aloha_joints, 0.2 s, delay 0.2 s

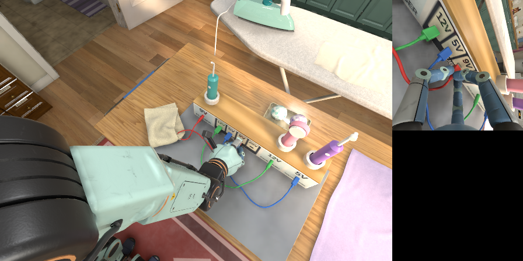R joints 27 56 102 -30 -39 75, 633 -245 67, 81 -8 -58, 18 -90 39, 5, tips 0 -16 145, -1 -1 137, -12 7 144. Torso joints 322. Base. Camera 364 -270 661, 37 25 -89, 51 -86 -3
[0.468, 0.980, 1.775, -0.517, -0.674, 1.307, 0.04, 0.000, -0.016, 0.145, -0.001, -0.001, 0.137, -0.012, 0.007, 0.144, 0.322, 0.000, 0.000, 0.000]

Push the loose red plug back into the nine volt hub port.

[0.462, 0.989, 1.759, -0.514, -0.667, 1.310, 0.00, -0.001, 0.003, 0.134, -0.002, -0.001, 0.136, 0.004, -0.015, 0.128, 0.322, 0.000, 0.000, 0.000]
